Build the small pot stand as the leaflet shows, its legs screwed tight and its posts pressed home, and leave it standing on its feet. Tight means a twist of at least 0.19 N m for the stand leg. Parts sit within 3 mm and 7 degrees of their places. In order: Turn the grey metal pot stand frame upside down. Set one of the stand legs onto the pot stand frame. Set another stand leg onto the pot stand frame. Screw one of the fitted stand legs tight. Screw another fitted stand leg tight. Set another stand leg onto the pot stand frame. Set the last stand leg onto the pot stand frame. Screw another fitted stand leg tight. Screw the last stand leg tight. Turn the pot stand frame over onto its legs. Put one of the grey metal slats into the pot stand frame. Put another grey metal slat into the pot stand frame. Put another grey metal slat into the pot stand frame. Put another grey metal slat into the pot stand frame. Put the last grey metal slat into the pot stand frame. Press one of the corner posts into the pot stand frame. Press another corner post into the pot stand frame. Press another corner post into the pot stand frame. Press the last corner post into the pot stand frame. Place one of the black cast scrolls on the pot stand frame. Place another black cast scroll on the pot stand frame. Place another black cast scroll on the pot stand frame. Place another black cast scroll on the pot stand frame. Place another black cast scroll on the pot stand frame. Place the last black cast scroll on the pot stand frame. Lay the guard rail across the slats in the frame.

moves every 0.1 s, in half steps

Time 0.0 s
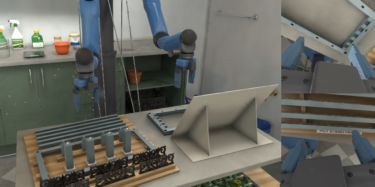C522 R438633537500600500426500433094e431599613 L554616563500600500426500433094e530575637

hold
R500494500 L500494500
R500480500e500482500 L500480500e500482500
R500464500e500464500 L500464500e500464500
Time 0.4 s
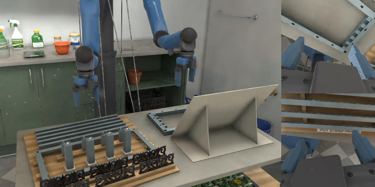C522 R439630537500600500426500433094e431598613 L554612563500600500426500433094e530573637

R498458501e500456500 L498458501e500458500
R500464503e500460503 L500464503e498460501
R500476503e500472503 L498476501e498474501
R500492500 L500492500
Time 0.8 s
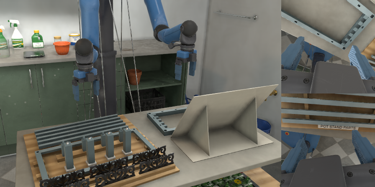C522 R438624537500600500426500433094e431589613 L554606563500600500426500433094e530565637

hold
hold
hold
hold
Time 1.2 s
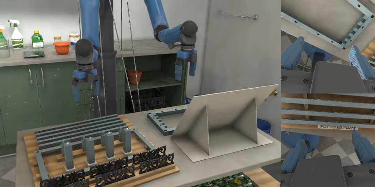C522 R438624537500600500426500433094e431589613 L554606563500600500426500433094e530565637

B501500499
B506502496
B512504491
B518506485
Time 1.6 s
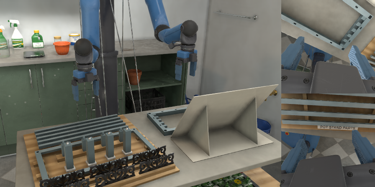C522 R438623536500600500425500434094e433589612 L554605560500600500425500434094e531565635

B523507481
B528508479
B531509477
B532510476
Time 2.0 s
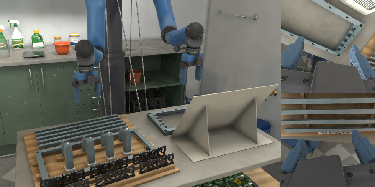C522 R441624530500600500420500439094e439589607 L558606546500600500420500439094e539565624

B530509476
B528508477
B525508480
B521507484
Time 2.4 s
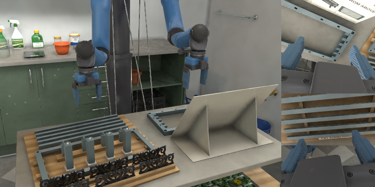C522 R442624525500600500417500445094e446589602 L560606533500600500417500445094e547565611

B515504488
B509502493
hold
hold
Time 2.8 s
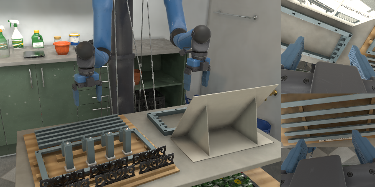C522 R442624523500600500416500446094e448589599 L561606529500600500416500446094e549565606

hold
hold
hold
hold
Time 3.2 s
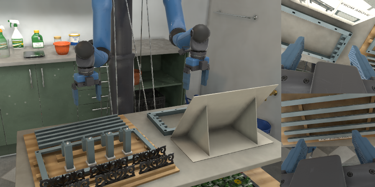C522 R442624524500600500416500446094e448589600 L560606529500600500416500446094e549565607

R519504508500496497460 L501498507495502504460
R539506519498488494460 L495494522488502510460
R568510535495480491460 L489486540480504519460
R593514550494474487500 L487480557470508527500
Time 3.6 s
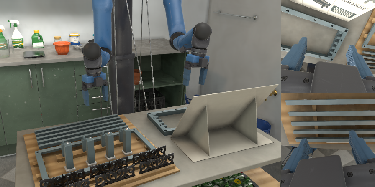C522 R454626529505600498422503437076e449590605 L559604535489599488415485450075e550571614

R609516558494470484463 L487476573463510533463
R618518558496468483500 L485474582458512540500
R618522558495468481500 L481470588455512542500
R616524560495468481500 L480466592453514544500
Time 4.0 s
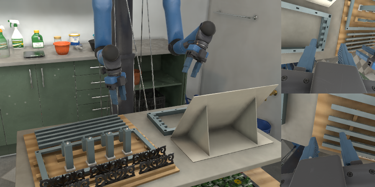C522 R479631542518598497441509420046e448590617 L556598554460582460422446469046e551585640

R615524558495468481500 L477460594450514546500
R615522558495466481500 L478456596450514546500
R615522558495466481500 L482456598450514546500
R615522558495468481500 L483458599450514546500
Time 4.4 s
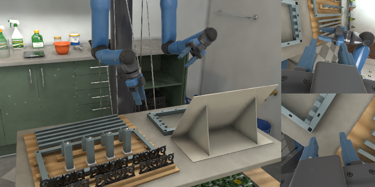C522 R505636555531595499464511407046e443589621 L551588576432544441444417503046e543590665

R615520558495468481500 L487460594452512545500
R615520558495468481500 L490462586455510540500
R616522560496468480500 L494472565467508529500
R616524562498466481500 L495482541480506519500
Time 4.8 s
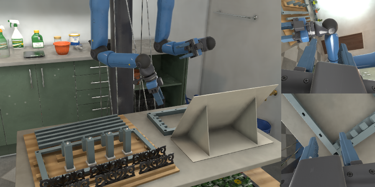C522 R530641569543590505490511401046e442590617 L549581592422507438467411531046e532590675

R616520562496466483500 L497492518489504512500
R615516561495468481500 L501498504
R616516560495468481500 L503500500500502500500
R615518558495466481500
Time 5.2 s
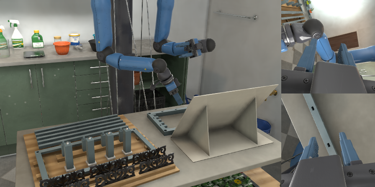C522 R555645582552584514516506401046e452590610 L549580594421503439471411534046e530589676

R608516556496468483500
R597514555494472484500
R574510543495478488500
R548506527498486491500
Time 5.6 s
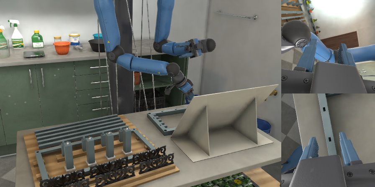C522 R574648593556580522535501406046e465589605 L549581594421503439471411534046e531589675

R526500512
R508498504500498497500
hold
hold
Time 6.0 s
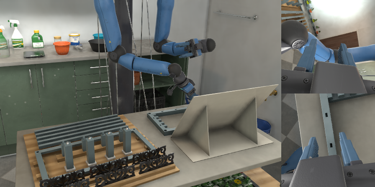C522 R576648594558579523537500407046e468588605 L549580594421503439471411534046e531589675

R506508501
R514516504
R521526506
R526536507
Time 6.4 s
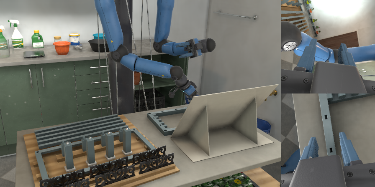C522 R580653595558579523537500407046e471587604 L549580594421503439471411534046e531589675

R528538508
R526534510501500502460
R518524509500500500460
R509514505500500500460
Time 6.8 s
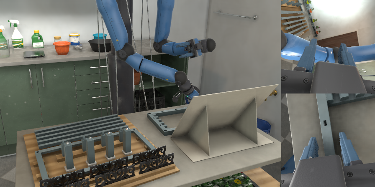C522 R584660597557579523537500407045e479585603 L549581594421503439471411534046e531589675

R504506502
R500500500500500500462
hold
hold
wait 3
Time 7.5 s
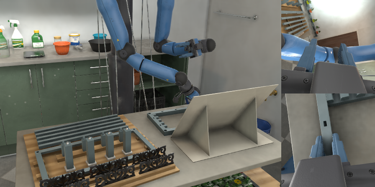C522 R585660597557579523537500407020e480584603 L549581594421503439471411534046e531589675

R499490498504500502500
R496478498511500504500
R496460498520500509500
R493448495529500513500
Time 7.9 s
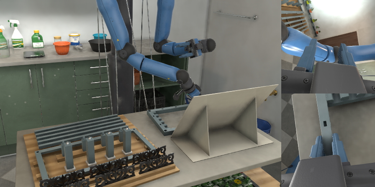C522 R584655596554578532537512408020e480584601 L549581594421503439471411534046e531589675

R488440495534500513500
R482438494535502515500
R479438494537504514500
R478438489537506514500
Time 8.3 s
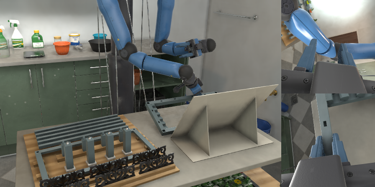C522 R581642595545572552536539415020e482583597 L549581594421503439471411534046e531589675

R474438488537506516500
R472440484537506516500 L496502501498500501500
R473444480535506518500 L494516499497496505500
R472450479535506518500 L493534498493492511500
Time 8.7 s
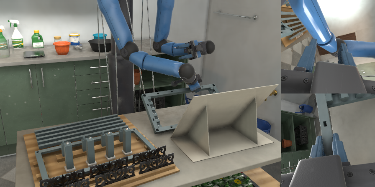C522 R575629591539559571530564430020e484581591 L549583593422499438473410535046e530589676

R473454476534506516500 L488562492487486521500
R474458475534506516500 L481586487482478528500
R477462475532504517500 L477600485480468529500
R480468475530504517500 L476606481483464527500
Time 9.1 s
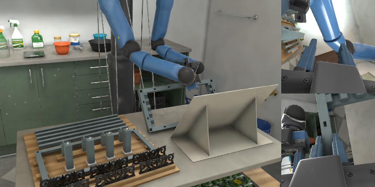C522 R570621585534543584523583449020e487577584 L545603590438474426484412544046e525588681

R485476479521504513500 L483602473488462523500
R490484485513504510500 L494590464493462516500
R496490493506502508500 L502566465499470511500
L504540473501480507500
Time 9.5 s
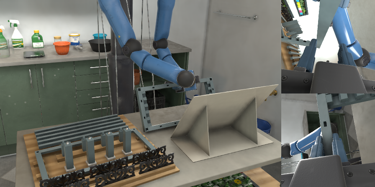C522 R568618583533535587519588457020e489575579 L544621583461464415484412545046e530589682

L504518486
R498498501498502507500
hold
L498498501
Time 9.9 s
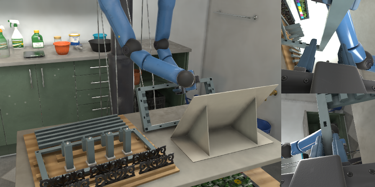C522 R568618583534535587519588457020e488575580 L544622582463464414484412544046e532589681

hold
hold
L498498501
R500498500496502508500 L497496503
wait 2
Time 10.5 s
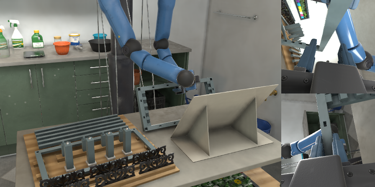C522 R568618583533536587518588457020e489575580 L544622582463464414483412544046e531589681

hold
L497496490498496501500
L495494478498492501500
L489492468500492500500
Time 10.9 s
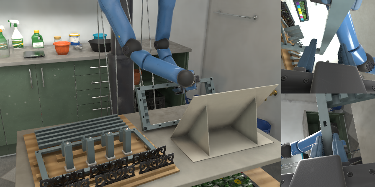C522 R569618583533536587518588457020e489575580 L544621579466463413483412544046e533589681

R499498498496502508500 L487490462499492498460
L487490469499496498460
L491492479500500500460
R499498498497502505500 L495494491500500500460
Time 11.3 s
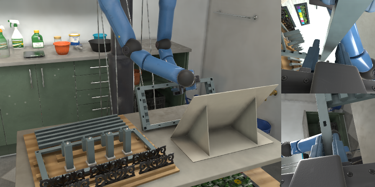C522 R569618583533537587517588457020e489575580 L541619573469463413481412544034e535589680

L499498498500500500473
hold
hold
hold
hold
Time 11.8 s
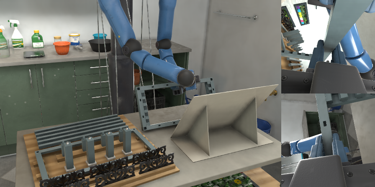C522 R568618583533537587517588456020e489575580 L541619572468463413481412544020e535589680

R500500500500500500526
hold
hold
hold
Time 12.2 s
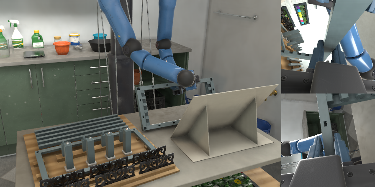C522 R569618583533536587518588456034e489575579 L541619572468463413481413545020e535589680

hold
R499500496
R493492482
R486486465 L502500499503500500500
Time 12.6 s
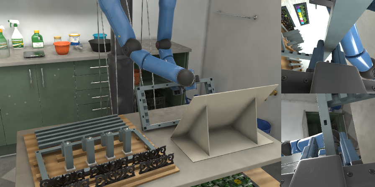C522 R567617580533537587517588456046e489575579 L541619572468463413481412544020e535589680

R474486446498504504500 L502494499507500502500
R458488433495508507500 L503488500514500504500
R438496424489514512505 L502478506525500508500
R421504423483522517500 L502472509533500512500
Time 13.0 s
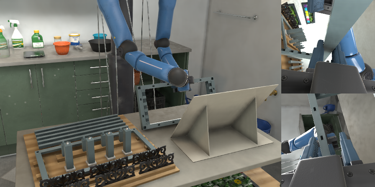C522 R557616564538545581506586449046e483576575 L542617572470474408486406532020e533588685

R411510423477532519500 L505472512537502514500
R407514418472538520500 L507474512538502515500
R408516413470542517504 L510480510540500517500
R411516410469544515497 L511484504538500515500
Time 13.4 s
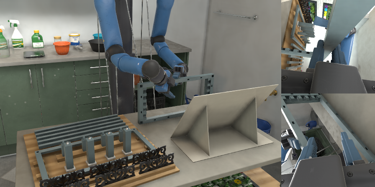C522 R536618545551565556478573435051e468583581 L544614574471501404499400500020e526585696

R411514407466546515500 L511488501534502513500
R408512404463546515500 L510492502531502513500
R407510403463546515500 L509494505533500515500
R406510404462546513500 L511500504535500515500
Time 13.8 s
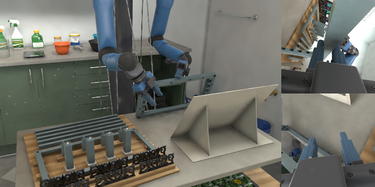C522 R516621523556581516447550432048e458587588 L546614575469525408510405471020e524584696

R404510403460544515500 L513512497535500515500
R406514401459544516500 L515522487535498515500
R412522399457542517500 L518532472537500516500
R420530400457538517500 L519540461540502517500
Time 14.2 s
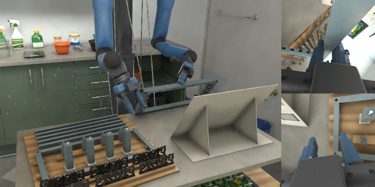C522 R496625502545585473422523442048e453588594 L550620570464544418523419446020e528587689

R438546403460530517500 L520546452540502514500
R460556411464524516500 L521548449543502511500
R478550435473516512500 L520552452543504511500
R491536464482508507500 L520556455540504511500
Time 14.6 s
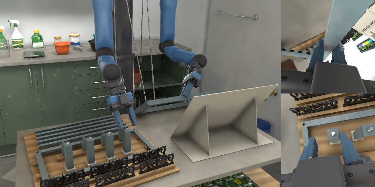C522 R488634485530579447412502452048e453588594 L554632559457563435532443424020e540590669

R498526488491504505500 L520558458539504512500
R501526502 L521562459539504512500
R504526499504498499500 L521562462539504512500
R505524496 L517560468537502511500
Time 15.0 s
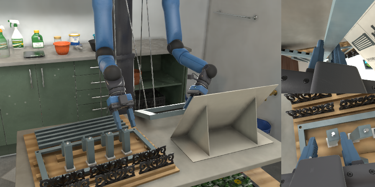C522 R487634484528577443412498453049e453589594 L558647551448573456537472411020e551587648

L512552474533502509500
L510544481528502508500
L508536488524502507500
L506532492519502505500
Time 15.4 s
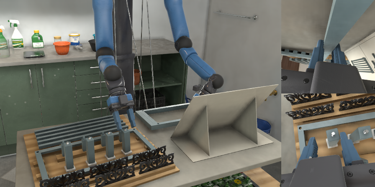C522 R487634484528577443412498453049e453589594 L560657548442576471538493408020e560579630

L505524493514502504500
L502518493510502502526
L501510494
L502502496
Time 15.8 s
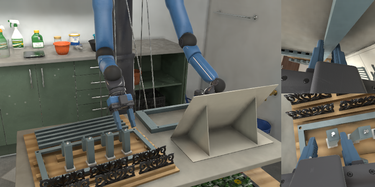C522 R487634484528577443412498453049e453589594 L560660547440577476538500407025e564573622

hold
hold
hold
hold
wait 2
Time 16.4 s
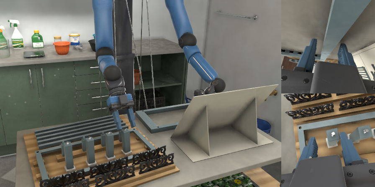C522 R487634484528577443412498453049e453589594 L560660547441577476537499407046e564573622

hold
L502504493
L501506492
L502504493
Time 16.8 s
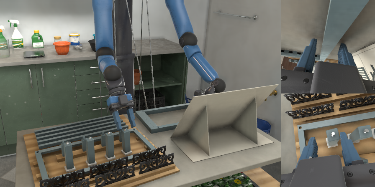C522 R487634484528577443412498453049e453589594 L560660547441577476537499407046e564572620

hold
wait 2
R504522502
R504518502
R504512502
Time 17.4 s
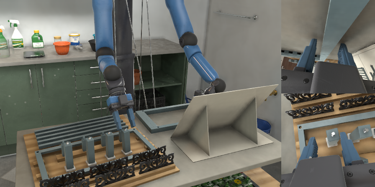C522 R487634484528578444412498453048e453589594 L560660547441577476537499407046e564572620

R503504500
R501498502
R501490502
R500488503
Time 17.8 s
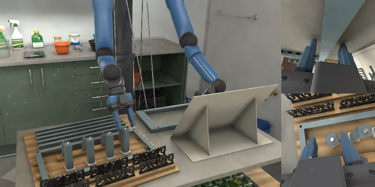C522 R487633484529579446412500453048e453589594 L560661546441577476537500407046e564572620

R500490503
hold
hold
hold
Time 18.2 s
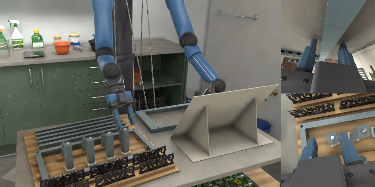C522 R487632485529579446412500453048e453589594 L560661547441577476537500407046e564572620

hold
R497504503500494500500 L507490502
R493506504500484500500 L516478507
R485508504500476500500 L529464513
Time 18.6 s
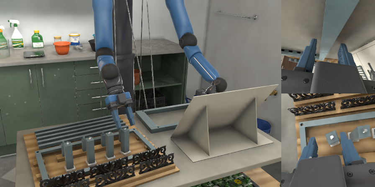C522 R486633485532579448415500448048e452589594 L562658547441577476537500407046e564574623

R483510504500470500500 L534454516
R489522499500474500500 L530460514
R502534490500484500500 L520472509
R515542480500492500500 L511484504
